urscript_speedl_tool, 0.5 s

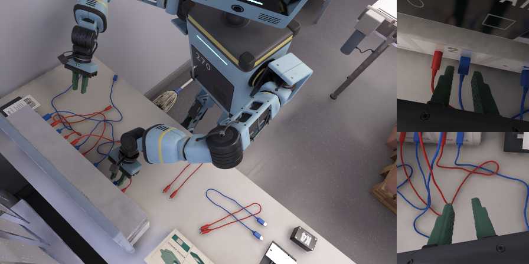R -359 857 656, -18 86 -47, -94 -1 35, 27. L -165 933 308, -33 87 -38, -77 -1 64, 27. Base. Camera 1008, 13 86 50, 99 -15 0

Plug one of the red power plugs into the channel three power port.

speedl(in_tool([0.000, 0.000, 0.000, 0.00, 0.00, 0.00]), a=5) # right
rq_move(193) # right
speedl(in_tool([-0.100, -0.143, -0.100, 0.02, 0.00, -0.01]), a=5) # left
rq_move(193) # left
set_base([0.000, 0.000, 0.000])
